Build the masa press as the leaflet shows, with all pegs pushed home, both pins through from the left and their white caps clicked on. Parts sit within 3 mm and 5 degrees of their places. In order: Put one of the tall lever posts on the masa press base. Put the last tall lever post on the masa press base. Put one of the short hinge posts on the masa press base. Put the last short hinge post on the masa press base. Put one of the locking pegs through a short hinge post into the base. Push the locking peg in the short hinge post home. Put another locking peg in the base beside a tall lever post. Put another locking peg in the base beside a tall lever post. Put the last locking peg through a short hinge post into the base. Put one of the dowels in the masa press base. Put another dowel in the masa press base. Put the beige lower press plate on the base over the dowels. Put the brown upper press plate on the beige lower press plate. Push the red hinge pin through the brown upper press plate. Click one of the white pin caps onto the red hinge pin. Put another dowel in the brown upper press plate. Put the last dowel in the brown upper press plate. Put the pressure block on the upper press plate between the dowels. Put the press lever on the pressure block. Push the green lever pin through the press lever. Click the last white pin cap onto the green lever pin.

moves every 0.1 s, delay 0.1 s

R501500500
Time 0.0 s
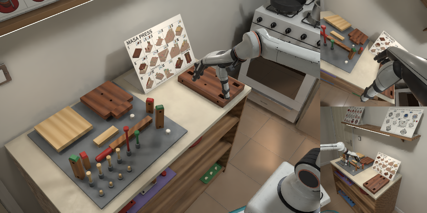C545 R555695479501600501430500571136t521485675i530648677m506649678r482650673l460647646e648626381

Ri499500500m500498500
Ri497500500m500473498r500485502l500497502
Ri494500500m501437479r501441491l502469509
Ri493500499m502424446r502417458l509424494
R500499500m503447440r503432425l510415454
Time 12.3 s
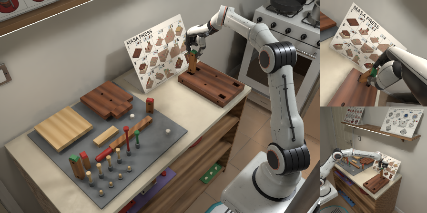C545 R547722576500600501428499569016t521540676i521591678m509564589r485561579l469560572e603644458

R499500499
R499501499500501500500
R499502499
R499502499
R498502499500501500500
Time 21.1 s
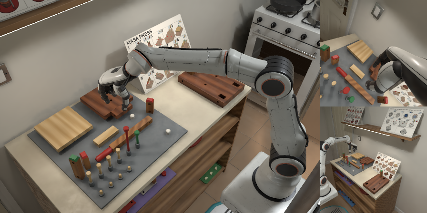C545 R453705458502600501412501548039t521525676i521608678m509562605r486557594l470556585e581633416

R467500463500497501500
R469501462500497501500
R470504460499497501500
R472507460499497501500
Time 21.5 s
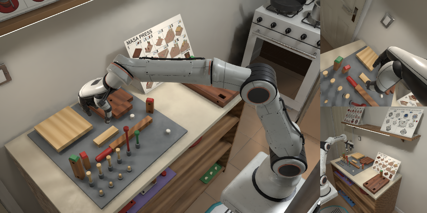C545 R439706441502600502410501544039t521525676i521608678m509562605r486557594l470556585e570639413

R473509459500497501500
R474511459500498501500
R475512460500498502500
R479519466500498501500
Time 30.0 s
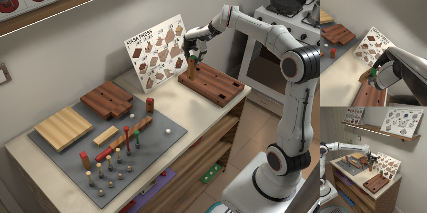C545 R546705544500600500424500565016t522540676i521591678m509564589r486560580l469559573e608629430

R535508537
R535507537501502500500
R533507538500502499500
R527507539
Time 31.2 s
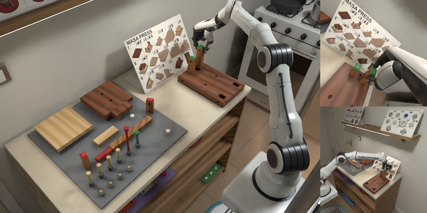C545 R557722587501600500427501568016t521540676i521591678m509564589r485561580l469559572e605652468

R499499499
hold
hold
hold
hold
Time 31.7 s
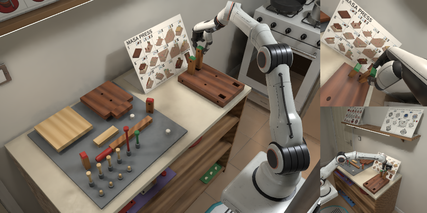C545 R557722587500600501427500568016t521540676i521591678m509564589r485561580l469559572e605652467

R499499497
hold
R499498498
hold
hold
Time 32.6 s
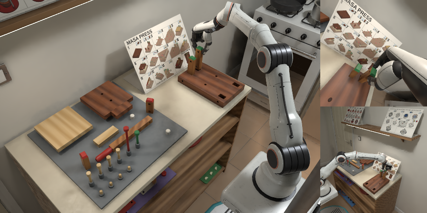C545 R556723587500600500429500570016t521540676i521591678m509564589r485561580l469559572e605652467

R501502499
R501503499
R501504498
R501504498
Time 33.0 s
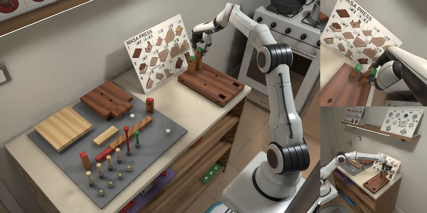C545 R556725587500600500429500570016t521540676i521591678m509564589r485561580l469559572e605652467

R501503498
R501503498
hold
hold
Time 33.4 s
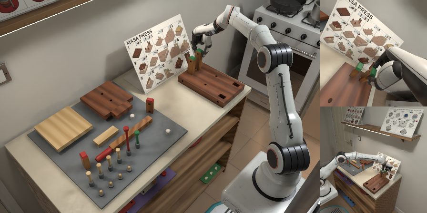C545 R557727587499600500429500570016t521540676i521591678m509564589r485561580l469559572e605651467

hold
R500500499t503524493
R500501499
R500503499
R499504498
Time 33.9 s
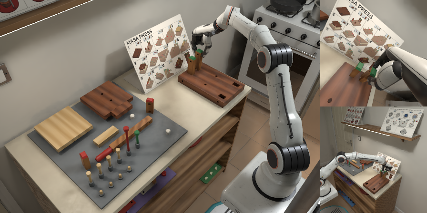C545 R557728587499600500429500570016t521540676i521591678m509564589r485561580l469559572e605652467

R499506498
R499506499
R500505500
R500504499
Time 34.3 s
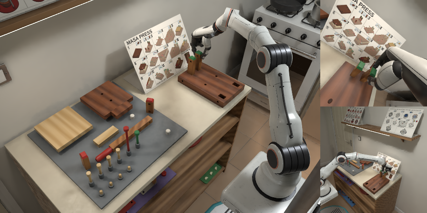C545 R556731587499600500429500570016t521540676i521591678m509564589r485561580l469559572e604652468

R500503499
R500502499
hold
hold
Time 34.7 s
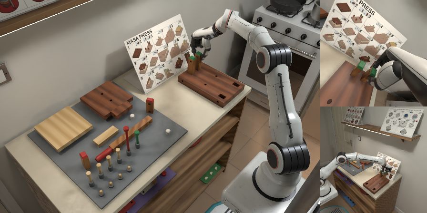C545 R556732587500600500429500570017t521539676i522591678m509564589r485561580l469559573e604653468

Rt501512497i502488497
Rt500499500i500499500l500500501
Ri500501500l500500501
Rt500499500i500502500l501500500
R500501498t500499500i500502500l501500500
Rt500498500i500502500
Rt500491500i500509500m500498506r500497504l501498503
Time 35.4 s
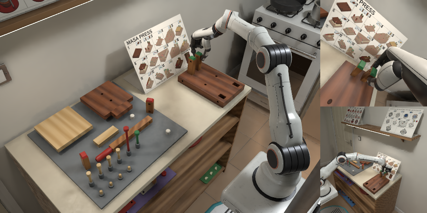C545 R556733587500600500429500570021t521537676i521594678m509564589r485561579l469559573e604653468

Rt501489500i500512500m500499506r501495505l500499505
R501499499t501492500m499501510r500498508l501496505
Rm499500509r500499505l501498506
Rm500500508r500499505l501499506
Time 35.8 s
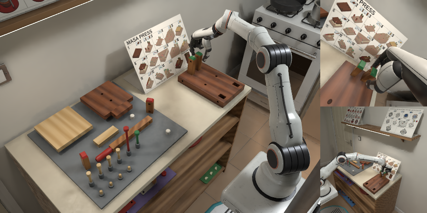C545 R556733587500600500429500570036t522527676i521606678m509563599r486557587l469555579e604653468

Rm500500503r500500503l501500505
Rm500500503r500500503
Rr500500503
R500494499r500500503l500500501
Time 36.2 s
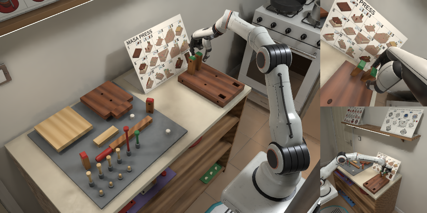C545 R556733587500600500429500570036t522526676i521606678m509562604r486556592l470555584e604653468

R500485499m500499501r500501502
R499474498
R499464497
R494463491
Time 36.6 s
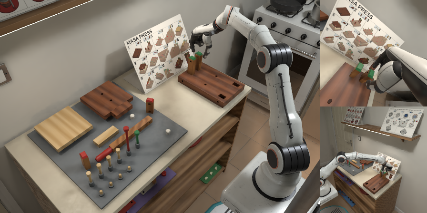C545 R556723586499600500429500570036t522526676i521606678m509561605r486557594l470555585e605651467

R488467483500501500500
R479478473
R472487465500500499500
R468494460500500499500
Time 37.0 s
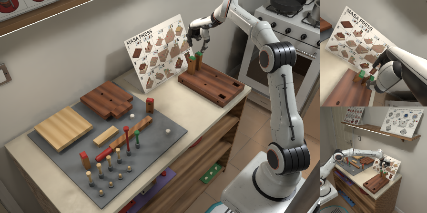C545 R548713576500600500430499571036t522526676i521606678m509561605r486557594l470555585e603644457

R467497458
R468497457500501499500
R468496457
R469495457
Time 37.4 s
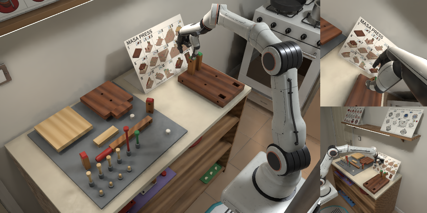C545 R533712558501600501431500572036t522526676i521606678m509561605r486557594l470555585e601636444

R469496457499500500500
R469496456
R467496455499501500500
R467496456
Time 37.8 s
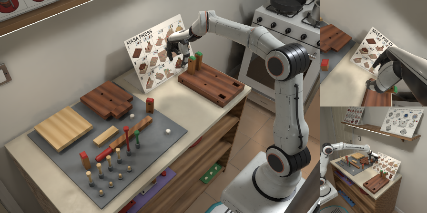C545 R519711539501600501431500573036t522526676i521606678m509561605r486557594l470555585e600631432

R468497458
R469496459
R469495459500500500500
R470495458
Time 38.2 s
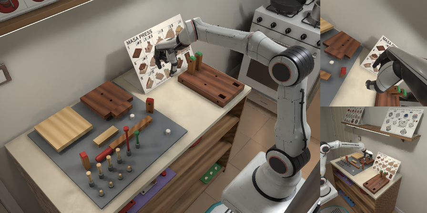C545 R506709522501600501432500573036t522526676i521606678m509561605r486557594l470555585e600629425

R469496457499501500500
R468497457
R467498460
R465499461500501500500
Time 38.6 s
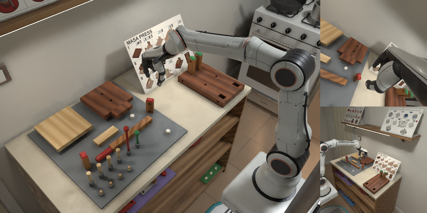C545 R491708503501600501433500574036t522526676i521606678m509561605r486557594l470555585e598629420

R464499462500502500500
R464500462
R464499462499501500500
R464499463499502500500
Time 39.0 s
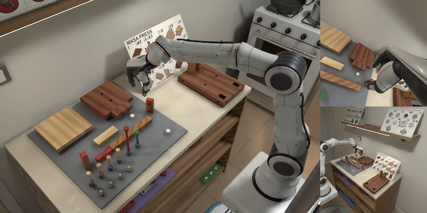C545 R475709487502600501435501576036t522526676i521606678m509561605r486557594l470555585e591630418

R464497464
R465497464500501501500
R465497463500502501500
R465498462
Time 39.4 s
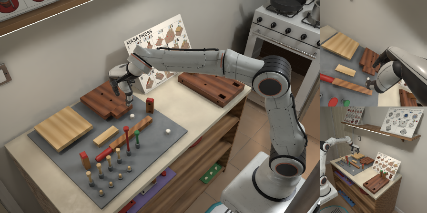C545 R459708471502600501437501578036t522526676i521606678m509561605r486557594l470555585e581634417

R465498463500501500500
R465499462500502500500
R465501462500502501500
R466505462500501501500
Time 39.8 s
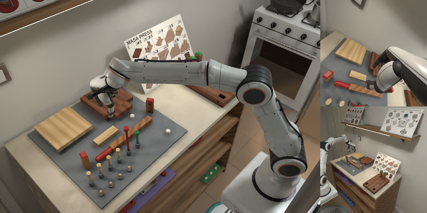C545 R443708454502600501440501580036t522526676i521606678m509561605r486557594l470555585e568640413

R470510462499501501500
R472516462499502501500
R474522462
R478526464500501500500
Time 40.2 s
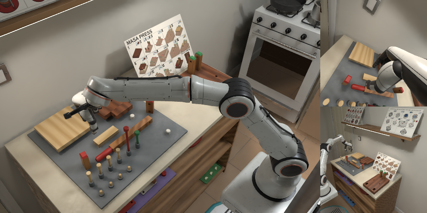C545 R430715437502600500442501581036t522526676i521606678m509561605r486557594l470555585e556649408

R483530467
R488533475500501501500
R495536486
R499533495
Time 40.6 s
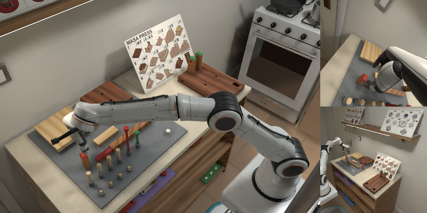C545 R424730426502600501443501582036t522526676i521606678m509561605r486557594l470555585e549656404

R501526499
R501516500
hold
hold
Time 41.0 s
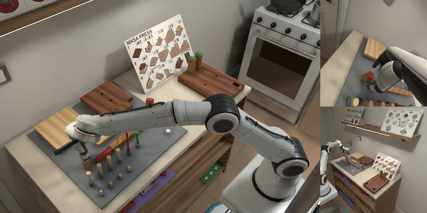C545 R424738426502600501443501582036t522526676i521606678m509561605r486557594l470555585e548658404

hold
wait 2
R502499501
R503499502
hold
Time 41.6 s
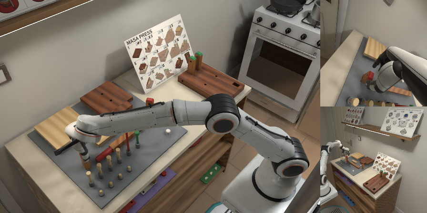C545 R424738426502600501443501582036t522526676i521606678m509561605r486557594l470555585e549657404

hold
hold
R502500499i500499500
R503503498500499501500t500506500i500493499m500500499r500500499l501500499
R503506498t500502501i500497500m500501500r500500501l501500500
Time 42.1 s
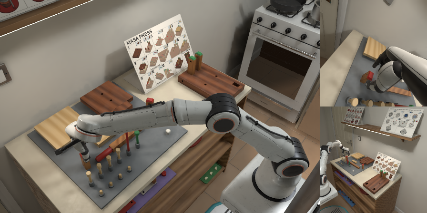C545 R424738426502600500443501582035t522527676i522606678m509561605r486557594l470555585e549657404

R504508499t500504500i500495500r500500499
R503508499t499500500i500501500m500500501r500500501
R502509499
R501507500t500499500
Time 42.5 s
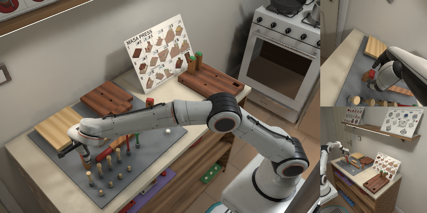C545 R425742426501600500442500582030t521531677i522602678m509562605r486557594l470555585e549657404

R501505501
hold
R501500500
hold
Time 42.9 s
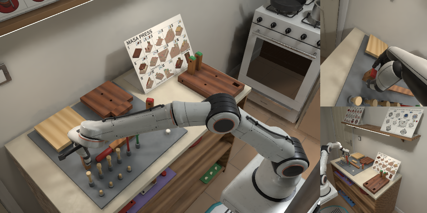C545 R424745426501600500442500582031t521530677i522603678m509562606r486557594l470555585e549657404

hold
Rt500503500i500498500
Rt500505500i500496500
hold
Rt500504500i500496500
Rt500504500i500496500
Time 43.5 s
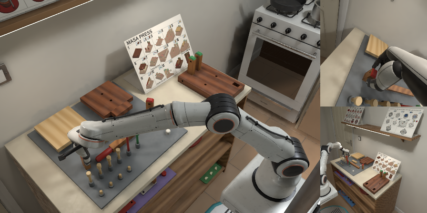C545 R424745426501600500442500582025t522534677i522600678m509561605r486557594l470555585e549657404

hold
Rt499504500i499496500
Rt500504500i499496500
Rt500504500i500496500
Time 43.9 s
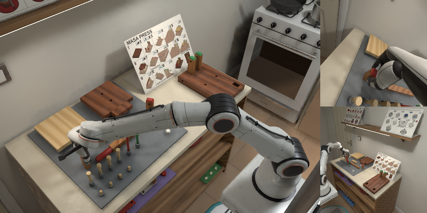C545 R424745426501600500442500582018t521539677i522596678m509561605r486557594l470555585e549657404

Rt500499500i500499500
Rt501508498i501491498m500500498r500500498l500500499
Rt501517495i502482495m500500495r500500496l500500496
Rt502525493i503476493r500500496l501500496
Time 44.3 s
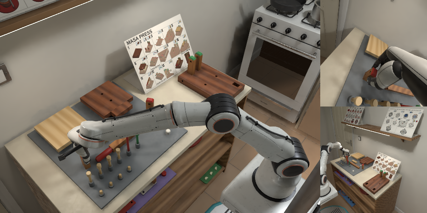C545 R424745426501600500442500582016t521540676i522593678m509561604r486557593l470555584e549657404

Rm500500495r500500496l501501496
Rt502524493m500500495r500500496l501501496
Ri504477493r500500496
Rm500500496r500501496l500501497
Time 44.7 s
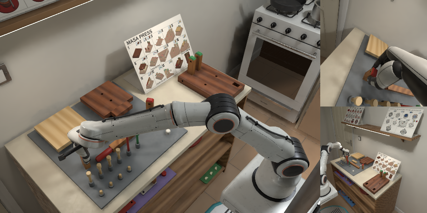C545 R424745426501600500442500582014t521541676i521592678m509562597r486557587l470556578e549657404

Rm500500496r500501496l500501497
hold
R502497500m500500496r499501496l500501497
R501490500
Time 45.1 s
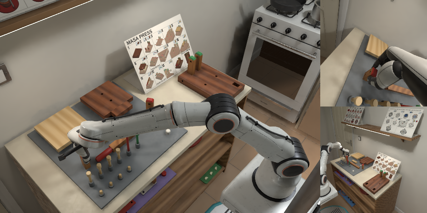C545 R424745426501600500442500582014t521542676i522593678m509562593r486557583l470558575e549657404

R500480501m500501497r499502498l500501498
R500468502
R500458502t503524493m500502499r500502499l500501499
R501452502
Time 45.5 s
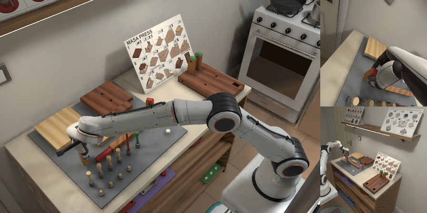C545 R424735426501600501442500582015t521542676i522593678m509563589r486559581l469559573e550655404

R503453505
R510460513500499500500
R517468522
R526480531499499500500
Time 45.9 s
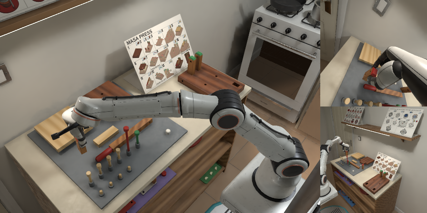C545 R426717430501600501442500581015t522542676i522593678m509564589r486560580l469560572e555650406

R530489536
R534493540500499500500
R536493540
R538494540500498500500
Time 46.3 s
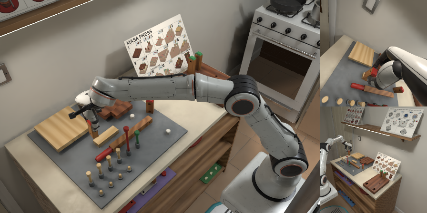C545 R439712446500600500440500580015t522542676i522593678m509564589r486560580l469560572e568640412

R539496539
R541498536500499499500
R542498532500498499500
R543499532501498500500
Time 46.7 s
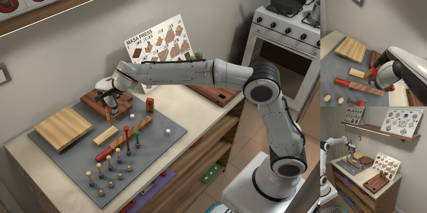C545 R455712462501600500438501578015t522542676i522593678m509564589r486560580l469560572e581633415

R543500532501498500500
R542500532
R543498534500499499500
R543498534500498500500
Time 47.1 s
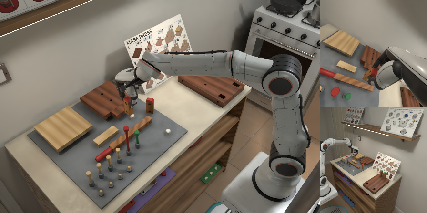C545 R473712477500600500436500577015t522542676i522593678m509564589r486560580l469560572e594629415

R542499533500498500500
R543501533500499499500
R543501530500499499500
R545503526
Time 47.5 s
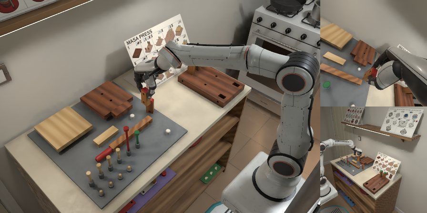C545 R491712491500600500434500575015t522542676i522593678m509564589r486560580l469560572e603627415

R549504522501499500500
R550505520501498500500
R550506519
R550507518
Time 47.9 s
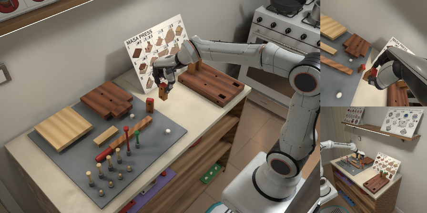C545 R512714501500600500432499573015t522542676i522593678m509564589r486560580l469560572e612625410

R550506517500499499500
R549505518
R550506519
R550507519500499499500
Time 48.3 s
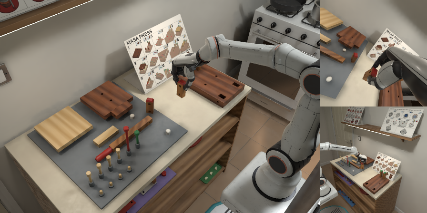C545 R533717509499600501431499572015t522542676i522593678m509564589r486560580l469560572e616625406

R551507518
R551507518501499499500
R549506518
R549507517500499498500
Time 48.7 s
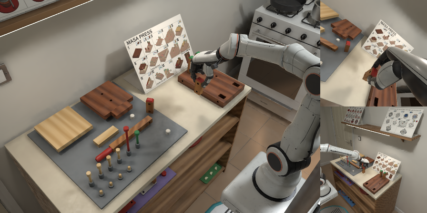C545 R555720517499600501430498571015t522542676i522593678m509564589r486560580l469560572e617625405

R548507516
R546510516500499499500
R543513516
R534521513
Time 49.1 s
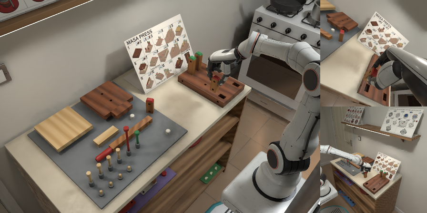C545 R575724524499600501429498570015t522542676i522593678m509564589r486560580l469560572e617625410

R523527509
R512527506
R504520504
R501511501
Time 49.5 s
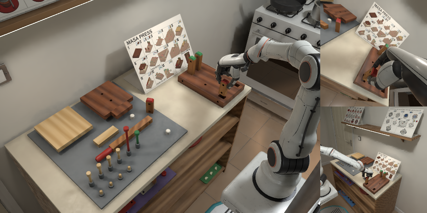C545 R584735528500600501429499570015t522542676i522593678m509564589r486560580l469560572e617626417

hold
R500499499
hold
hold
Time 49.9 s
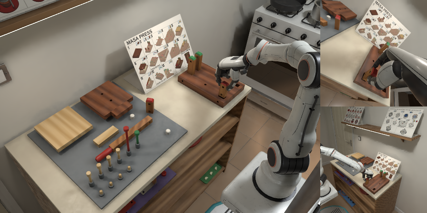C545 R584737529500600501429499570015t522542676i522593678m509564589r486560580l469560572e616626418

hold
R499499499
R499500499t504524493r499501499
hold
hold
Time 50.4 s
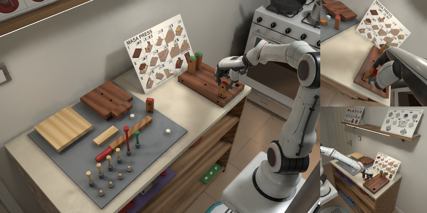C545 R583737529500600501429499570015t522542676i522593678m509564589r485561580l469560572e616626418

hold
R500498498500498500500
R499498496
R500498497501499499500
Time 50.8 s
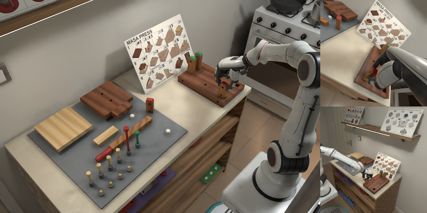C545 R583737528500600501427499569015t523542676i522593678m509564589r485561579l469560572e616626417

R500500498
R500501499
R500503500
R500503500
